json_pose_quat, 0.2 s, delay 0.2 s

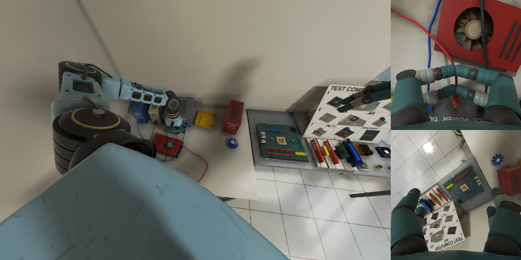R 554 -173 426, 0 0 -100, 0 100 0, 112, tips 19 -66 131, 19 66 131, -19 66 131, -19 -66 131. L 324 374 44, -17 -12 -98, -60 80 0, 0, tips 19 5 107, 19 -5 107, -19 -6 108, -19 7 108. Base. Head 40 58. Camera 107 46 688, 40 34 -85, 64 -77 0
{"right": {"position": [0.554, -0.173, 0.426], "rotation": [0.001, 0.000, -1.000, 0.001], "gripper": 0.112, "thumb": [0.019, -0.066, 0.131], "index": [0.019, 0.066, 0.131], "middle": [-0.019, 0.066, 0.131], "ring": [-0.019, -0.066, 0.131]}, "left": {"position": [0.324, 0.374, 0.044], "rotation": [0.100, 0.312, -0.944, 0.032], "gripper": 0.000, "thumb": [0.019, 0.005, 0.107], "index": [0.019, -0.005, 0.107], "middle": [-0.019, -0.006, 0.108], "ring": [-0.019, 0.007, 0.108]}, "base": [0.000, 0.000, 0.000], "head": [0.698, 1.013]}

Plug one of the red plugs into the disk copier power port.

{"left": {"position": [0.330, 0.378, 0.041], "rotation": [0.099, 0.312, -0.944, 0.032], "thumb": [0.019, -0.005, 0.099], "index": [0.019, 0.009, 0.094], "middle": [-0.019, 0.010, 0.093], "ring": [-0.019, -0.009, 0.093]}}
